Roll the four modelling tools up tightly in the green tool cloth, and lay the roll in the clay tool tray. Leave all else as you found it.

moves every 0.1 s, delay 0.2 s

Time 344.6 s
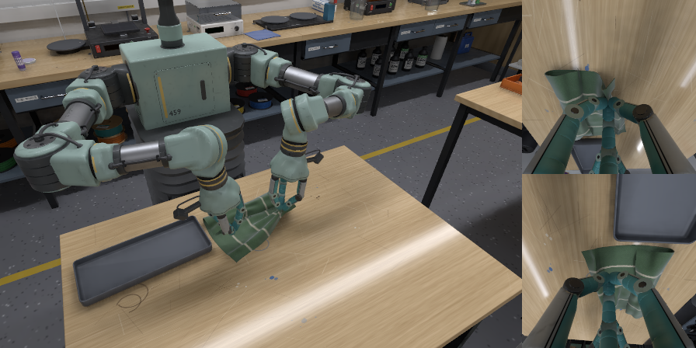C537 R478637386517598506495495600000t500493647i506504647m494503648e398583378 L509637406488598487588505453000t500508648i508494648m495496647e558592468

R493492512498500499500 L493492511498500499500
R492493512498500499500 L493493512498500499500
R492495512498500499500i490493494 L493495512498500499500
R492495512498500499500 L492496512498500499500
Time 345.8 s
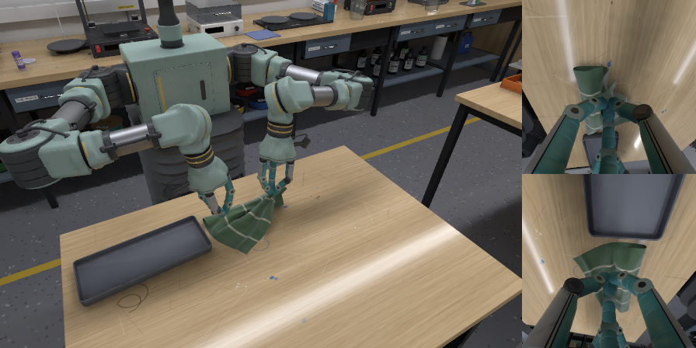C537 R473633395520598501495500600000t500493647i506504647m494503648e393581377 L504633414491598482588500453000t500508648i508494648m495496647e560590471

hold
R500499502
hold
hold
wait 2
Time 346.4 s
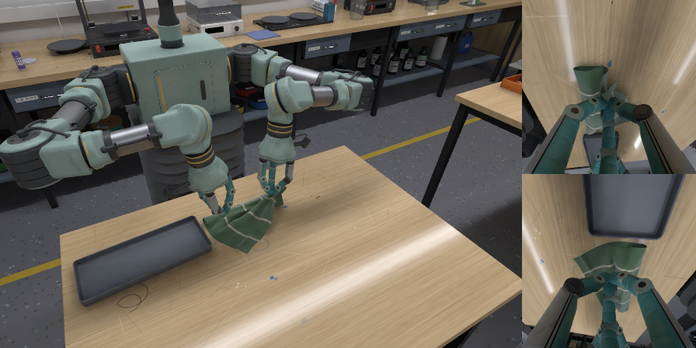C537 R473633395520598501494500600000t500493647i506504647m494503648e393581377 L503633415491598482588500453000t500508648i508494648m495496647e560590470

hold
hold
hold
hold
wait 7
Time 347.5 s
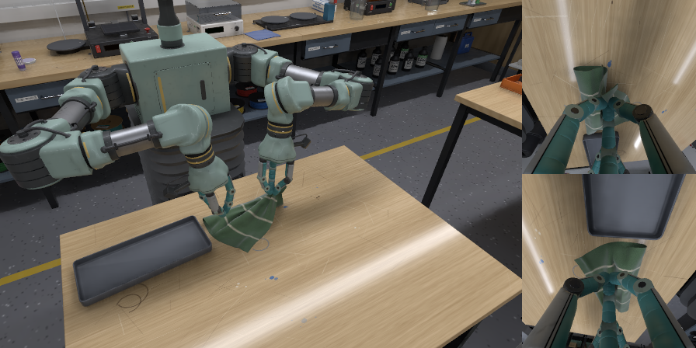C537 R473633395520598501494500600000t500493647i506504647m494503648e393581377 L503633415491598482588500453000t500508648i508494648m495496647e560590470

hold
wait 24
R501499500500498500500
R503500498501496500500t500504497i495496496m507496495
R505500497501494500500t500492499i506503499m495503498
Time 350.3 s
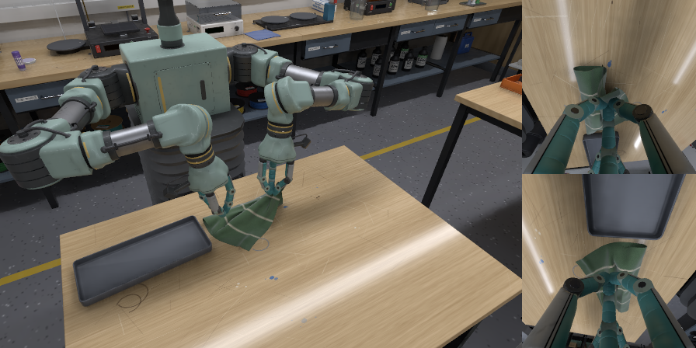C537 R473633395520598501494500600000t500493647i506504647m494503648e393581377 L503633415491598482588500453000t500507648i508494648m495496647e560590470

R506501496501493501500t500486499i515508500m485509499
R507501495501492501500t500484500i516509501m484510500
R508501494502492501500t500487501
R508501494502491501500
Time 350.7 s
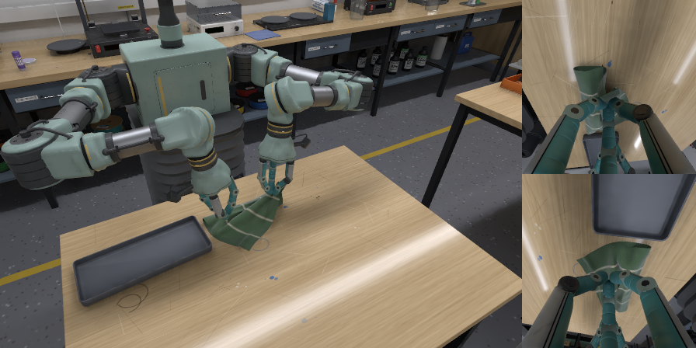C537 R475634394519598504487499599016t500483646i514508646m487507646e395581377 L503633415491598482588500453000t500507648i508494648m495496647e560590470

R509502495502490501500
R509503495501490501500
R510504495502490501500m499500500
R510505496502490501500
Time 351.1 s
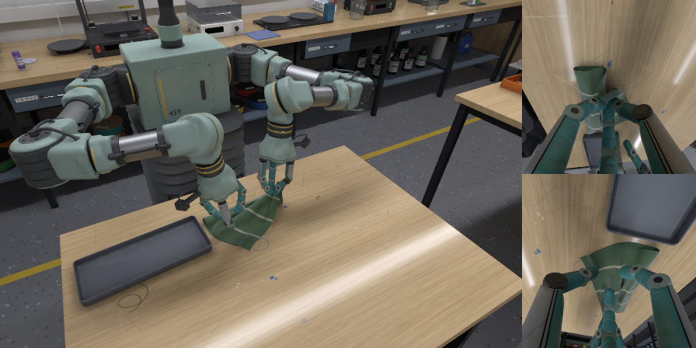C537 R478635391517598509475496597036t500474647i523513647m478513647e399581378 L503633415491598482588500453000t500507648i508494648m495496647e560590470

R510506497502489500500
R509507499501489500500
R508508500502489501500
R507509502502489501500
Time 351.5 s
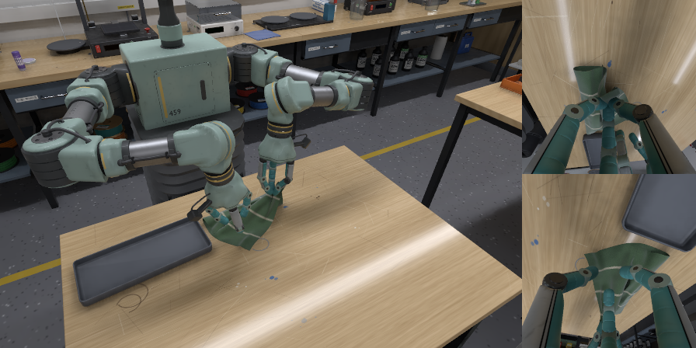C537 R482637390515598513462493592037t500474647i523513647m477513647e404582379 L503633415491598482588500453000t500507648i508494648m495496647e560590470

R506509502502490501500
R506510503501491500500
R505510503501494500500
R504510502500497500500
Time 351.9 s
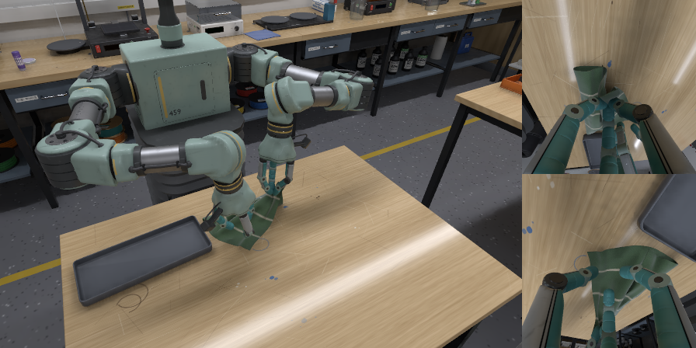C537 R485641390511598518449490586037t500474647i523513647m477513647e408584380 L503633415491598482588500453000t500507648i508494648m495496647e560590470

R503509502
R502508502
R501507501500500500500
R500506501
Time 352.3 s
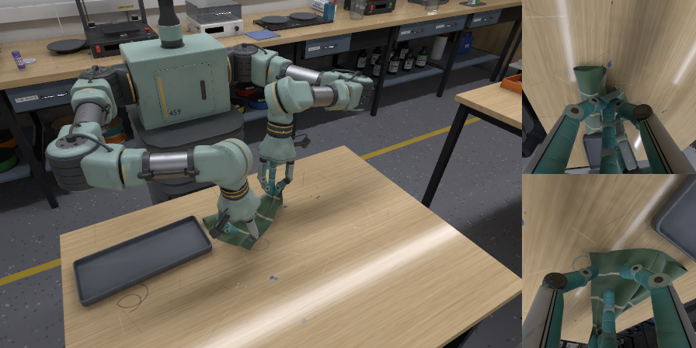C537 R487645391510598519446490583037t500474647i523513647m477513647e410586380 L503633415491598482588500453000t500507648i508494648m495496648e560590470

R500506501
hold
hold
R499501501i501500500
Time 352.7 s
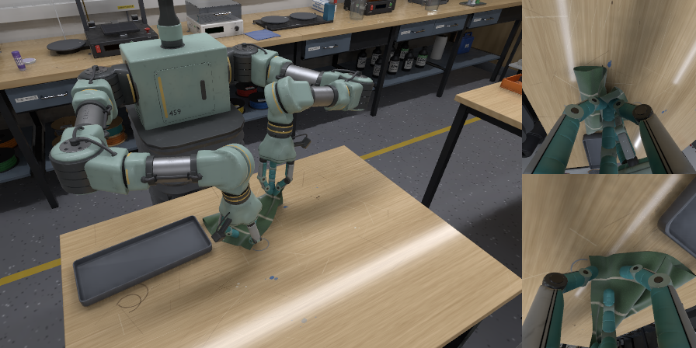C537 R487648391510598519446490583036t500474646i522513647m477513647e411587380 L503633415491598482588500453000t500507648i508494648m495496648e560590470

hold
Rt500499500
hold
hold
hold
Rt500499501
Ri502499500
hold
Rt500498501
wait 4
Ri501501501
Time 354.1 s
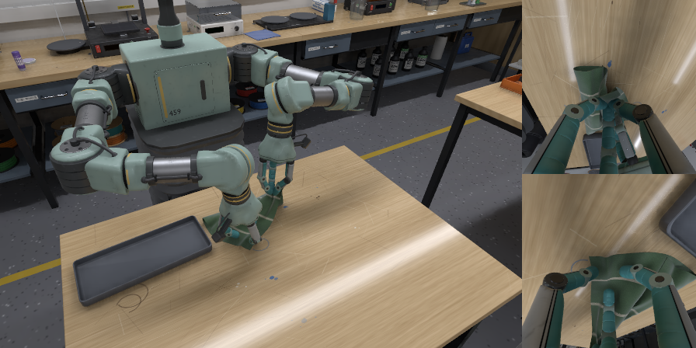C537 R487648391510598518446490583037t500474647i523513647m477513647e411587380 L503633415491598482588500453000t500507648i508494648m495496648e560590470

Rt500497501
Ri500501501
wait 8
Rt500497501
hold
Ri501502501
hold
hold
Ri502502500
R499499501
R499497501i502501500
R497495502
R494496503t500498500i499499500
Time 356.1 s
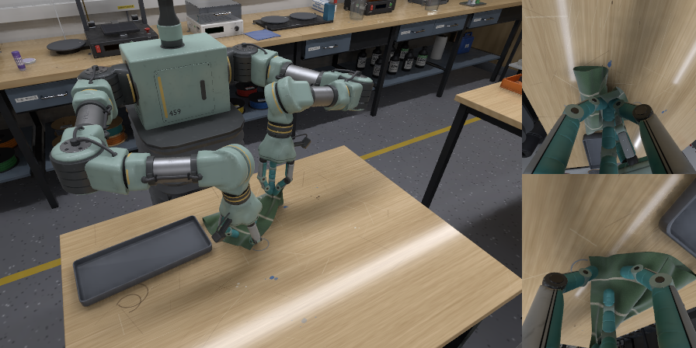C537 R487647391510598518446490583039t500473647i524515647m477513647e411587380 L503633415491598482588500453000t500507648i508494648m495496648e560590470

R493499504t500501500
R495502503t500502499i499499500
R498503502
R499502501
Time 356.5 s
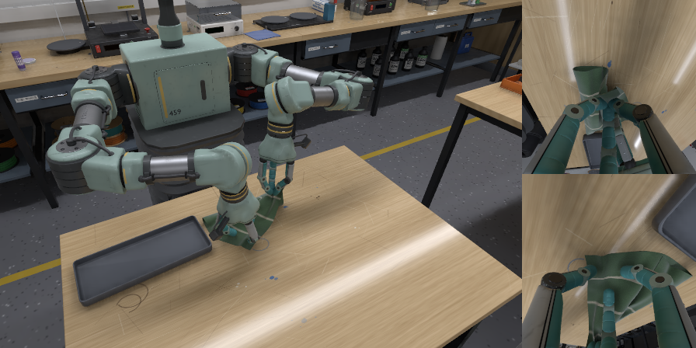C537 R486647392510598519446490583038t500472647i523514647m477513647e409587380 L503633415491598482588500453000t500507648i508494648m495496648e560590470

R499502501t500501500
hold
hold
Ri500499500
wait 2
R499501500t500503501i498498501m504498500
Rt500504500i497497500m505497499
R498501499t500505500i496497500m505497500
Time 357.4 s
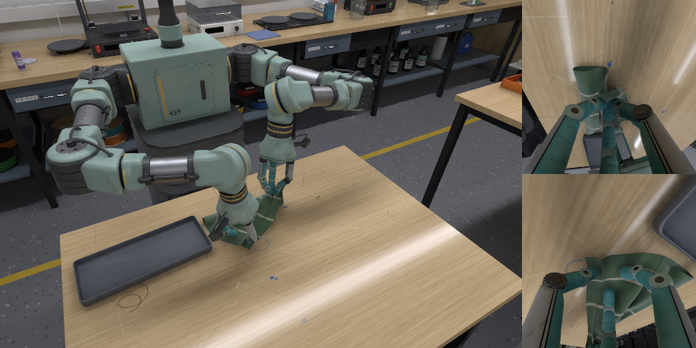C537 R486648391510598518446490583035t500475646i522513646m478513647e409587380 L503633415491598482588500453000t500507648i508494648m495496648e560590470

Rt500505500i496497500m505498500
R497501499t500504500i496497500m504498500
Rt500504500i496497500m505497500
R498501499t500504500i496497500m505497500
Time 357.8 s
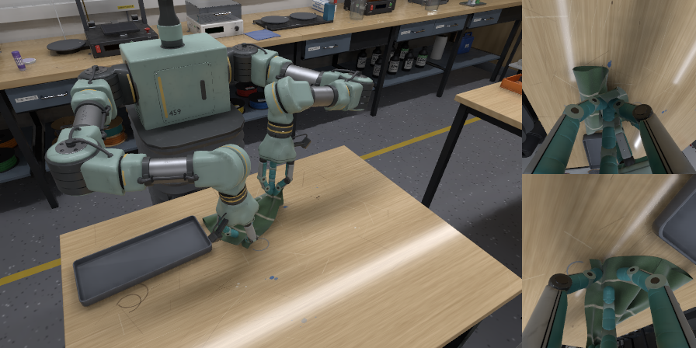C537 R485648391510598519446490583022t500482646i517510646m483510647e409587380 L503633415491598482588500453000t500507648i508494648m495496648e560590470

R498501499t500504500i496498500
R498501499t500504501i497498501m505497500
R498501499t500504501i497498501m505497500
R498501499t500504501i497497501m505497500
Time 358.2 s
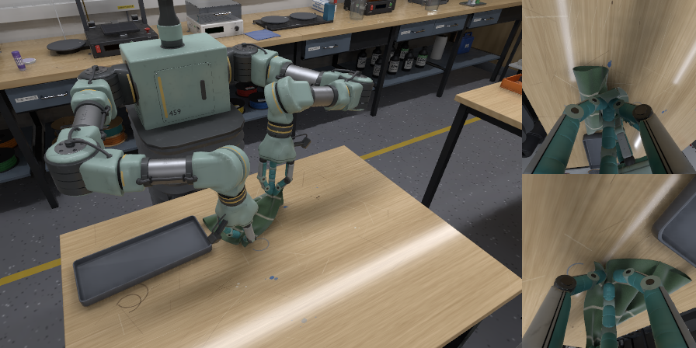C537 R485648390510598519446490583011t500487646i512508646m488507647e408588380 L503633415491598482588500453000t500507648i508494648m495496648e560590470

Rt500505500i496497500m505497500
R498502500t500505500i496496500m505497500
Rt500505500i496496500m505497500
Rt500501500i495496500m506496499
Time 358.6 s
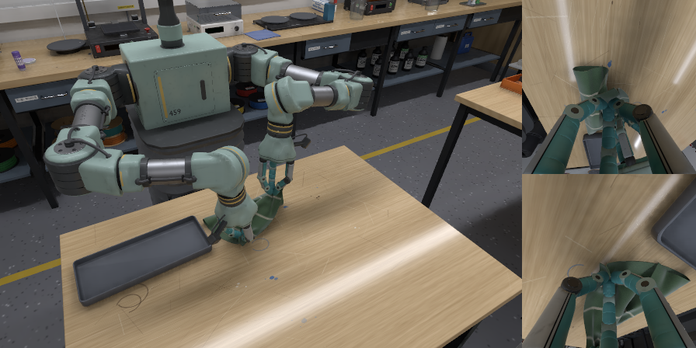C537 R485648390510598519446490583002t500492647i508506647m493504648e408587380 L503633415491598482588500453000t500507648i508494648m495496648e560590470

Rt500505497i495496497m506496496
Rt500509496i490493494m511494493
Rt500512494i488492492m514493491
hold
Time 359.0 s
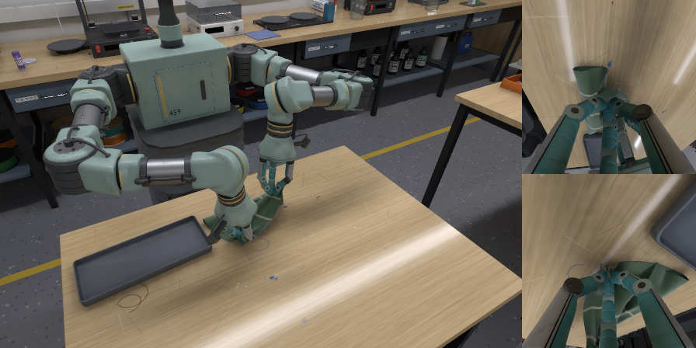C537 R485648390510598519446490583000t500492647i507506648m494503648e408587379 L503633415491598482588500453000t500507648i508494648m495496648e560590470

R498502501
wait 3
R498500501
R497497501500501500500
R497495501500502500500
R497492500500504500500
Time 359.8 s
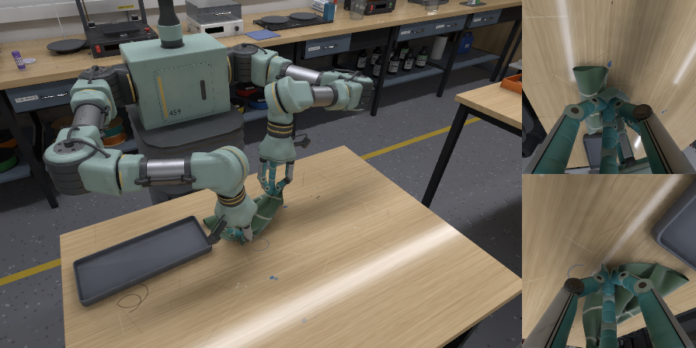C537 R485648390510598519446490583000t500493647i507506648m494503648e408587379 L504633415491598482588500453000t500507648i508494648m495496648e560590470

R496491501500505500500
R495490501500505500500
R495490502499506500500
R494489502499508499500
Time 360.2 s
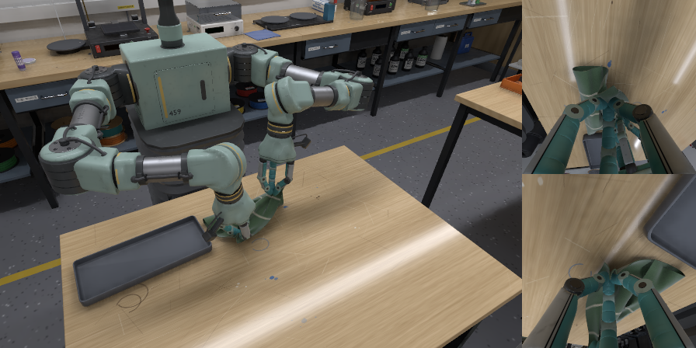C537 R483645390511598518451490586000t500493647i507506648m494503648e406586379 L503633415491598482588500453000t500507648i508494648m495496648e560590470

R493489503499509499500
R492490503499509499500e490503498
R492490504498510499500
R491491504498511500500
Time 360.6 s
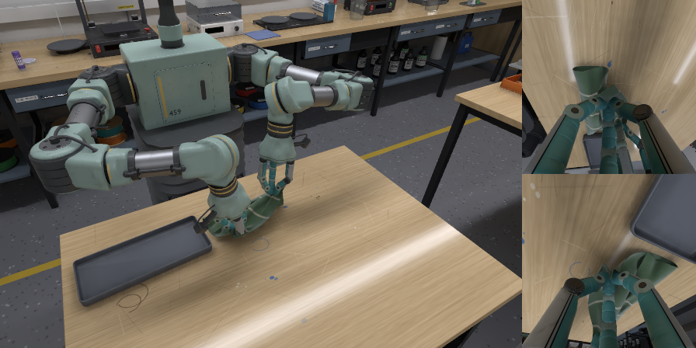C537 R481642390514598515460491591000t500493647i506506648m494503648e403585378 L503633415491598482588500453000t500507648i508494648m495496648e560590470

R491491505498512500500
R491492506498512499500
R491493507498511499500
R491493507498510499500
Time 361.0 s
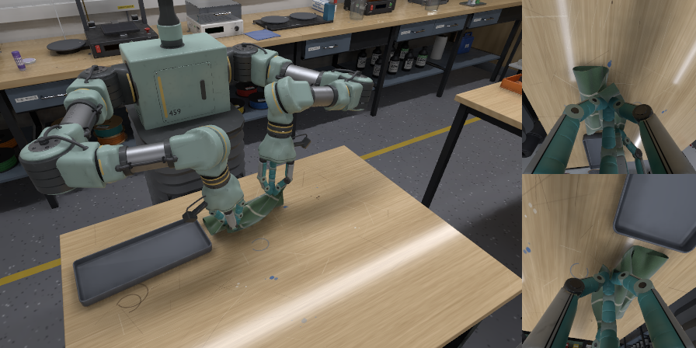C537 R478639392517598510474494596000t500493647i506506648m494503648e399585378 L503633415491598482588500453000t500507648i507495648m495496648e560590470

R492494507497510499500
R492494508497509499500
R492495509497509499500
R492496509498508499500
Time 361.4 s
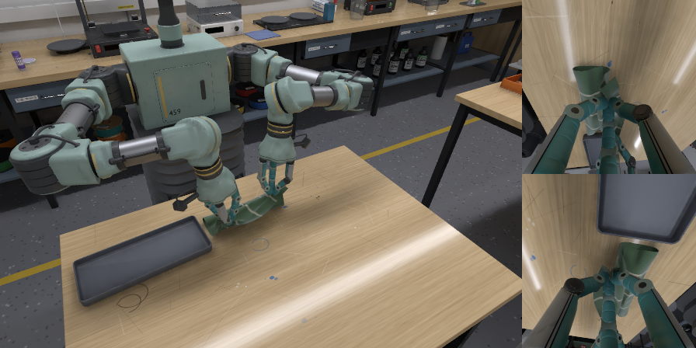C537 R476637394519598505487498599000t500493647i506506648m494503648e396584377 L503633415491598482588500453000t500507648i507495648m495496648e560590470

R494498506499505499500
R497499503499502499500
hold
hold
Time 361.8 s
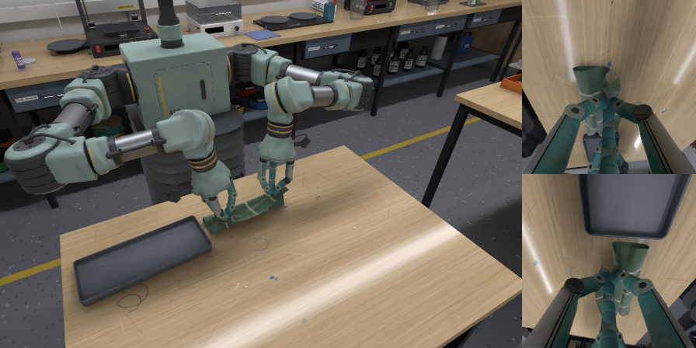C537 R474636396521598501495500600000t500493647i506506648m494503648e394584377 L503633415491598482588500453000t500507648i507495648m495496648e560590470

hold
hold
hold
hold
hold
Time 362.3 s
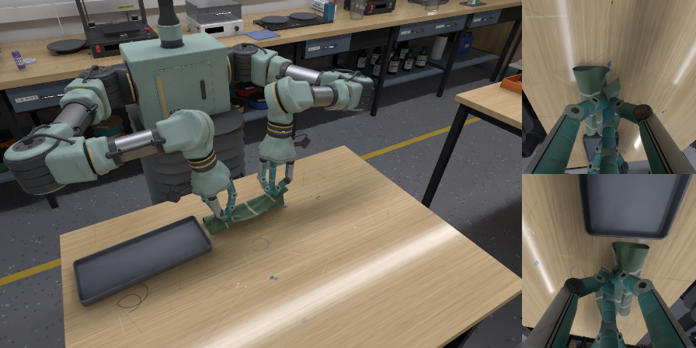C537 R474636396521598501495500600000t500493647i506507648m495503648e394584377 L503633415491598482588500453000t500507648i507495648m495496648e560590470

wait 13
Lm506504496
hold
hold
R498499502 L498499504499500499500
R496499504499500500500 L496500507
R495500506498500499500 L495500508498500499500
R495500506 L494501508498500499500
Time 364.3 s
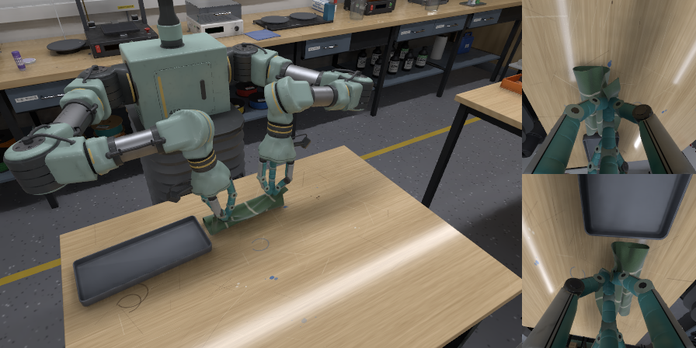C537 R473636396521598501495500600000t500493647i506507648m495503648e394584377 L503633415491598481588499453000t500507648i507495648m495496647e560590471

R495500506498500499500 L494501508
R495500506498500499500 L494502508499500499500
R495501506498500499500 L495502508498500499500
R496501506 L495503508498500499500
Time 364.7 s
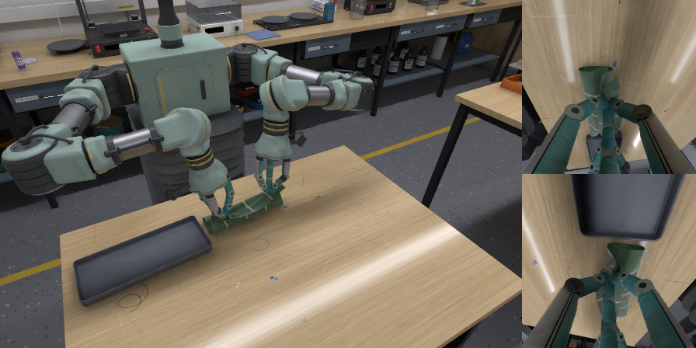C537 R472637398522598498495503600000t500493647i506507648m495503648e392585377 L501634418492598479588497453000t500507648i507495648m495496647e560591471

R496501506499500499500 L495503508498500499500
R496502506498500499500 L495504507499500499500
R495502505498500499500 L496504507499500499500
R495502505498500499500 L496504507499500499500
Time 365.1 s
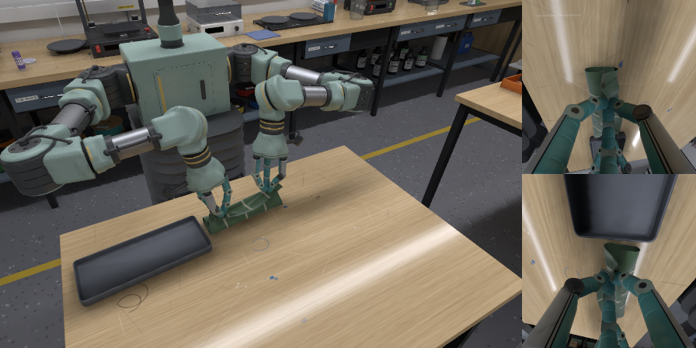C537 R470637400523597496495505600000t500493647i506507648m495503648e391585377 L500635420494597477588495453000t500507648i507495648m495496647e560592471

R495502505 L496505507498500499500
R496502506499500499500 L495505506498500498500
R496502505498500498500 L496505506
R496502504 L496505506498500499500
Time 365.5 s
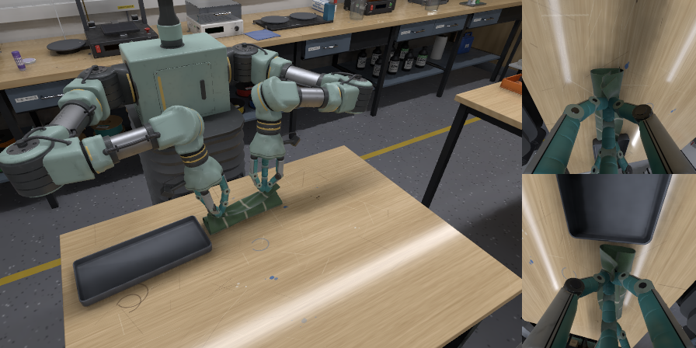C537 R469639401524597494495507600000t500493647i506507648m495503648e390586377 L498637423495597475588493453000t500507648i507495648m495496647e560594472

R497501503
L498501503
hold
hold
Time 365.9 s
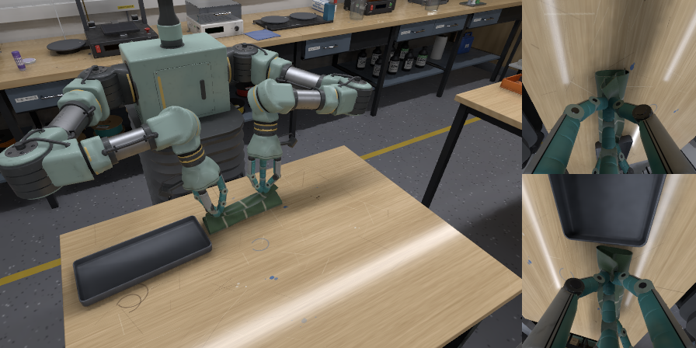C537 R468640402526596493495509599000t500493647i506507648m495503648e389587377 L497639424496596473588491454000t500507648i507495647m495496647e560595472

hold
hold
hold
hold
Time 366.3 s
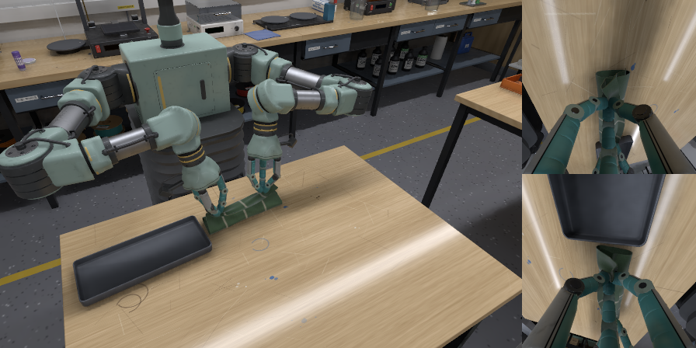C537 R468640403526596493495509599000t500493647i506507648m495503648e390587377 L497639424496596473588491454000t500507648i507495647m495496647e560595472

hold
hold
hold
hold
hold
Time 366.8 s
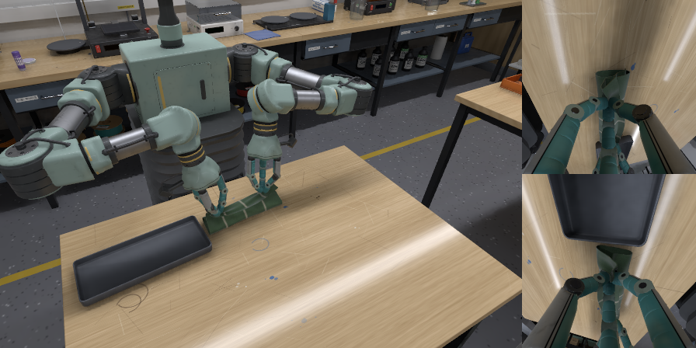C537 R468640403526596493495509599000t500493647i506507648m495503648e390587377 L497639424496596473588491454000t500507648i507495647m495496647e560595472

hold
hold
hold
hold
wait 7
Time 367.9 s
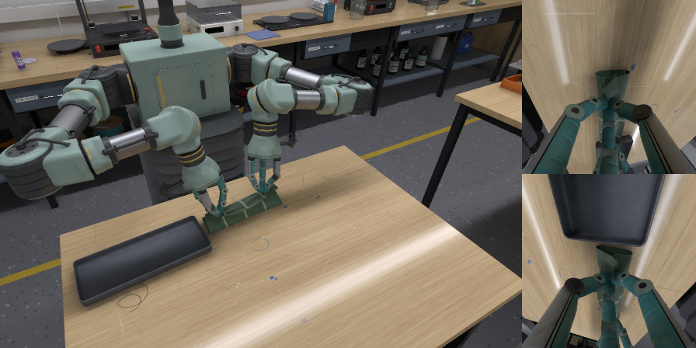C537 R468640403526596493495509599000t500493647i506507648m495503648e390587377 L497639424496596473588491454000t500507648i507495647m495496647e560595472

hold
hold
hold
hold
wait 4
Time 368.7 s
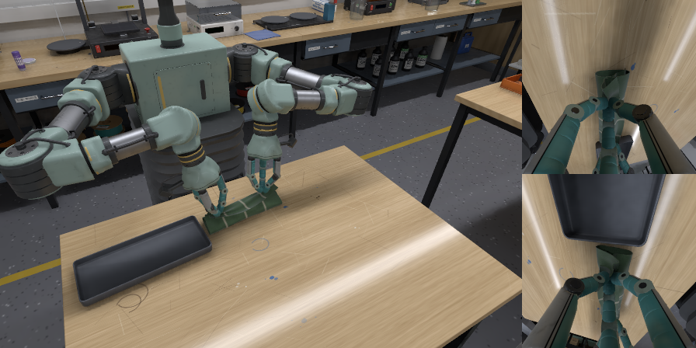C537 R468640402526596493495509599000t500493647i506507648m495503648e390587377 L497639424496596473588491454000t500507648i507495647m495496647e560595472

hold
hold
hold
hold
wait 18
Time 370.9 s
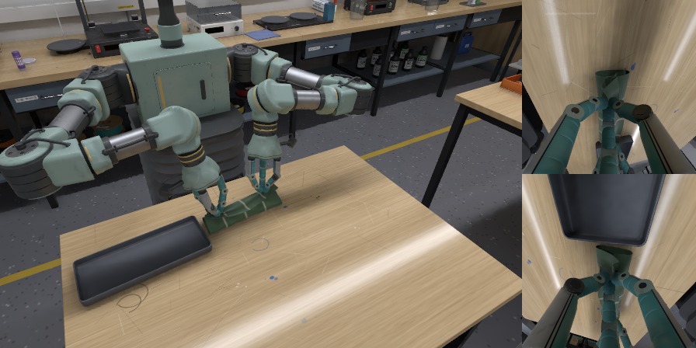C537 R468640403526596493495509599000t500493647i506507648m496503647e390587377 L497639424496596473588491454000t500507648i507495647m495496647e560595472

hold
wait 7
R498500502 L499500502501500500500
R497500503501500501500 L498501504502500501500
R496501504502500502500 L497501505
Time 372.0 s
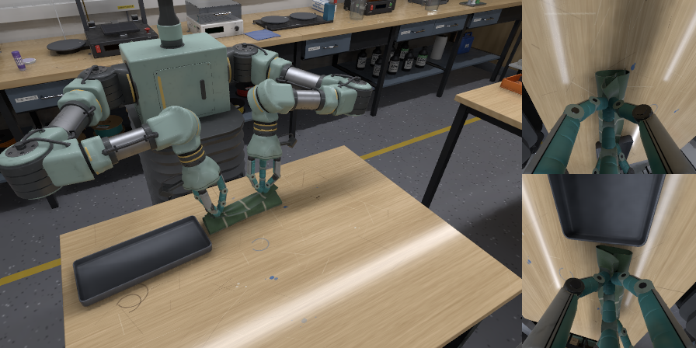C537 R468640403526596493495509599000t500493647i506507648m496503647e389587377 L497639424496596473588491454000t500507648i507495647m495496647e560595472

R497501504502500502500 L497501506502500501500
R497501504502500501500 L498501505502500501500
R498500503502500501500 L498500503502500501500
L499499502502500501500
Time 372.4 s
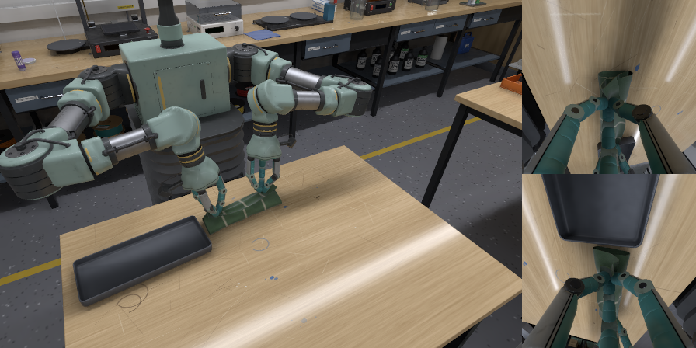C537 R467640404524597495494507600000t500493647i506507648m496503647e390587377 L497640426495597476588493453000t500507648i507495647m495496647e560596472

R499499501 L499499501
hold
hold
hold
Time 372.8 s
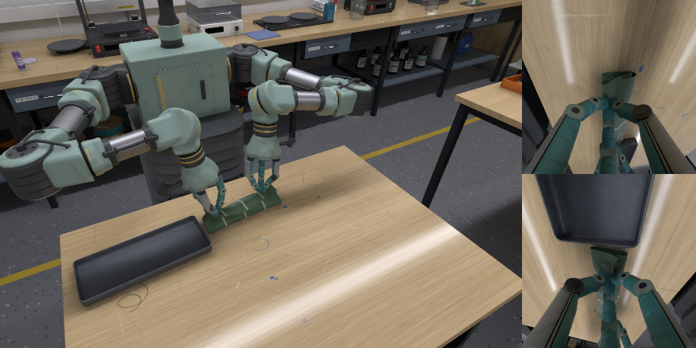C537 R467641404523597496494505600000t500493647i506507648m496503647e389588377 L496640426494597478588495453000t500507648i507496647m495496647e560596472

hold
hold
hold
hold
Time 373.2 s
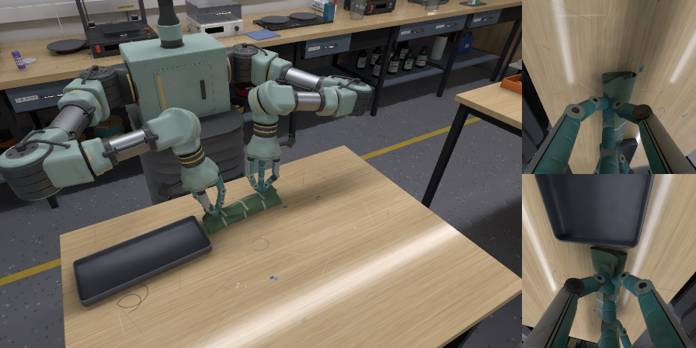C537 R467641404523597496494505600000t500493647i506507648m496503647e389588377 L496641426494597478588495453000t500507648i507496647m495496647e560596472

hold
hold
hold
R497499507502500501500t500510495 L495500505502500501500
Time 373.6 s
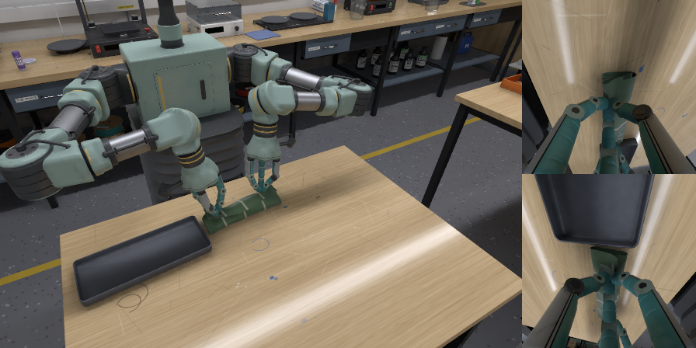C537 R467641404523597496494505600000t500493647i506507648m496503647e389588377 L496641426494597478588495453000t500507648i507496647m495496647e560596472

R495499513504500502500t500506497i493493495m507496495 L491501509504500503500t500498498i497502498m502502498
R494500514505500503500t500498499i502497498m498501498 L491501510506500504500t500504499i503499499m496499499
R494500511505500503500t500492499i507500499m491505499 L494501507506500504500t500509499i506497499m492497499
R495500509505500504500t500491499i508501499m490506500 L496501506506500504500
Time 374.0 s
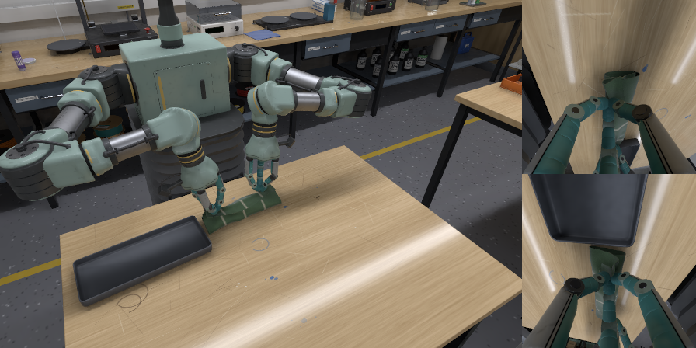C537 R465641407522598499495502600000t500493647i506507648m496503647e390588377 L494641428492598481588499453000t500507648i507496647m494496647e560597471

R495500508505500504500m492504501 L496502505506500504500i505497500m494497500
R496501508505500503500t500497500i503502500 L497503505505500504500
R496502507505500503500 L497504504505500503500
R496504507505500503500 L498505504505500503500
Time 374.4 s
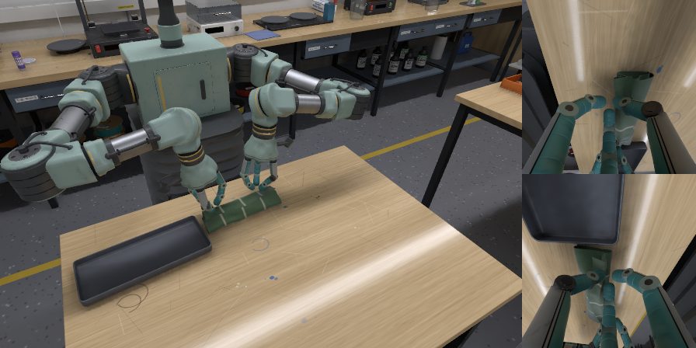C537 R464641410517598506495495600016t500484646i514508646m487508647e390589377 L493642430486598489588507453014t500516647i513493646m487493646e560599471

R496504506505500503500t500501500 L498505504505501503500
R496505505505500503500 L498505503504500503500
R497506505504500503500 L498505503504500502500
R497507505504500502500 L497505504503500502500
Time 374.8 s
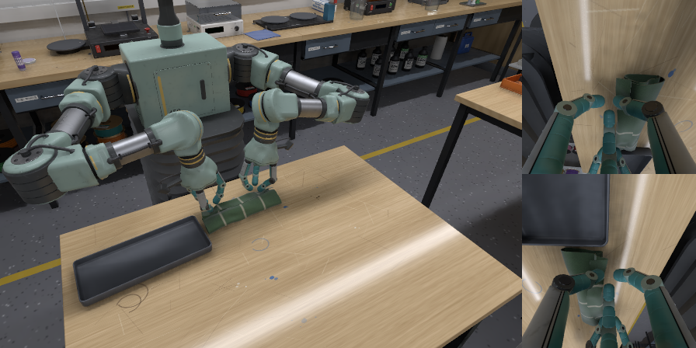C537 R462643413513598512495488599016t500484646i514508646m486508647e391591377 L492644432482598495588514454016t500516647i514492646m486492646e559602472

R497506505504500502500 L497504506503500502500
R496505506503500502500 L496502506
R495504507503500502500 L496501507502500501500
R495502508502500502500 L495500507502500501500
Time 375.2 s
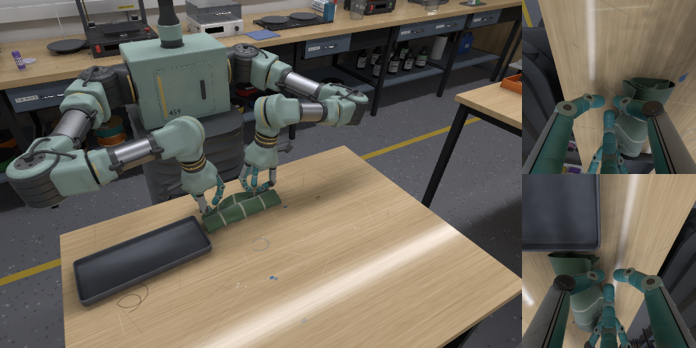C537 R461646414510598517495483598016t500484646i514508646m486508647e391594377 L491646433480598499587518454016t500516647i514492646m486492646e559604472

R495500507502500501500 L495499507502500501500
R495499508501500501500 L495499507
R494499508 L496498507
L497498505
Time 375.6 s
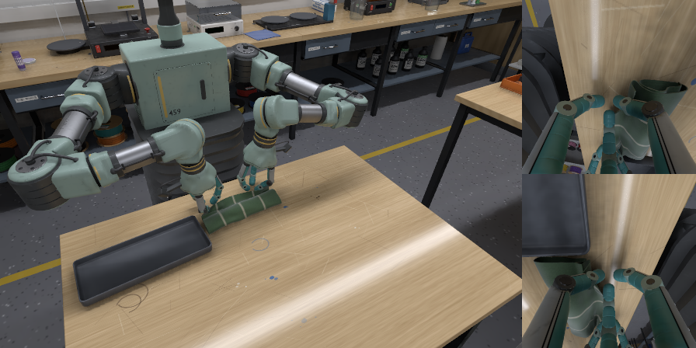C537 R459647417508598520496480598016t500484646i514508646m486508647e390595377 L490647436478598502587520455016t500516647i514492646m486492646e559604472

R498499503501500500500
hold
L499499500
hold
